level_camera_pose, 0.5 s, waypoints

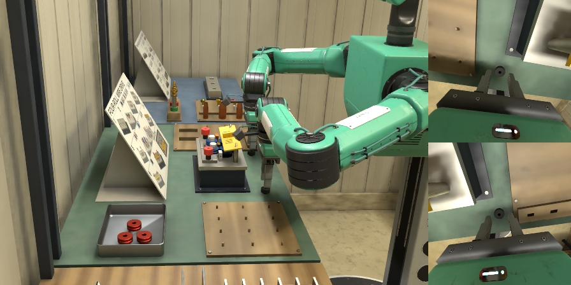R 143 595 1539, 0 100 0, -7 0 100, 38. L 164 597 1255, -1 100 0, -7 0 100, 38. Base. Camera 633, 1 36 93, 100 -3 0
R536649635500600500493500600038 L541649564499600500493500600038 B500500500

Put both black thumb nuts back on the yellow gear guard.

R536657634 L541657564499600500493500600038
